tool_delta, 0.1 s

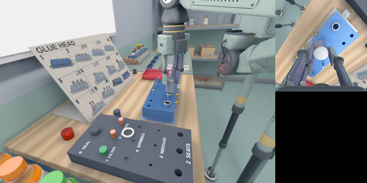R 107 191 430, 0 100 0, -93 0 -37, 32. Base. Camera 277, -3 48 88, 100 6 0

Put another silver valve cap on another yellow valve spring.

R500500505500500500491 B500500500
